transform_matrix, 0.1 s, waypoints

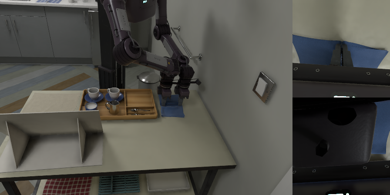R 330 -83 14, 0 0 -100, 61 -79 0, 3. L 410 -22 14, 0 0 -100, 61 -80 0, 3. Base. Camera 701 -1008 758, -38 72 -58, 86 51 7
right matrix: 0.792 0.610 0.000 0.330 0.610 -0.792 0.002 -0.083 0.001 -0.001 -1.000 0.014; gripper: 0.003
left matrix: 0.795 0.607 -0.001 0.410 0.607 -0.795 0.000 -0.022 0.000 -0.001 -1.000 0.014; gripper: 0.003
base: 0.000 0.000 0.000

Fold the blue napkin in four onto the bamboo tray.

right matrix: 0.794 0.608 -0.004 0.331 0.608 -0.794 -0.002 -0.084 -0.005 -0.001 -1.000 0.026; gripper: 0.004
left matrix: 0.798 0.603 0.002 0.410 0.603 -0.798 -0.001 -0.022 0.001 0.002 -1.000 0.025; gripper: 0.001
base: 0.000 0.000 0.001
